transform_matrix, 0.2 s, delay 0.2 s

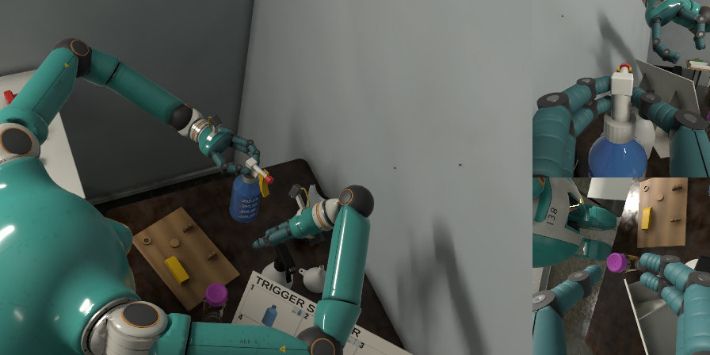R 423 -170 1024, -51 43 -75, 85 11 -51, 40, tips 0 -29 145, 12 28 146, -12 28 147. L 534 27 980, 18 -98 9, -98 -18 0, 13, tips 0 15 145, 12 -15 146, -12 -14 146. Base. Camera -138 -643 2300, 42 39 -82, 78 -62 11
right matrix: 0.135 0.850 -0.509 0.423 0.897 0.113 0.428 -0.170 0.421 -0.515 -0.747 1.024; gripper: 0.040; thumb: 0.000 -0.029 0.145; index: 0.012 0.028 0.146; middle: -0.012 0.028 0.147
left matrix: -0.012 -0.984 0.175 0.534 0.093 -0.176 -0.980 0.027 0.996 0.004 0.094 0.980; gripper: 0.013; thumb: 0.000 0.015 0.145; index: 0.012 -0.015 0.146; middle: -0.012 -0.014 0.146
base: 0.000 0.000 0.000

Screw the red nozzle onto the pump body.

right matrix: -0.362 0.802 -0.476 0.422 0.931 0.335 -0.143 -0.214 0.045 -0.495 -0.868 0.992; thumb: 0.000 -0.029 0.146; middle: -0.012 0.027 0.147
left matrix: -0.015 -0.984 0.178 0.577 0.097 -0.179 -0.979 0.013 0.995 0.002 0.098 0.910; gripper: 0.000; thumb: 0.000 -0.013 0.130; index: 0.012 0.012 0.133; middle: -0.012 0.008 0.136
